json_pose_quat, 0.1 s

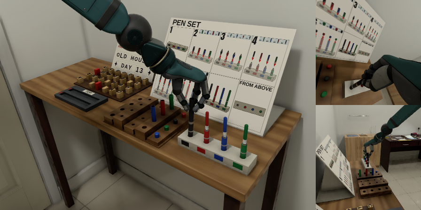R 658 -202 922, 5 -1 -100, 93 -36 5, 2, tips 16 38 124, 24 52 126, 6 56 126. Camera 323 -692 1257, 39 78 -48, 88 -48 -7
{"arm": {"position": [0.658, -0.202, 0.922], "rotation": [0.018, 0.824, 0.566, 0.020], "gripper": 0.002, "thumb": [0.016, 0.038, 0.124], "index": [0.024, 0.052, 0.126], "middle": [0.006, 0.056, 0.126]}}

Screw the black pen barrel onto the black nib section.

{"arm": {"position": [0.663, -0.192, 0.921], "rotation": [0.038, 0.783, 0.621, -0.020], "gripper": 0.000, "thumb": [0.016, 0.046, 0.122], "index": [0.023, 0.048, 0.124], "middle": [0.006, 0.050, 0.122]}}
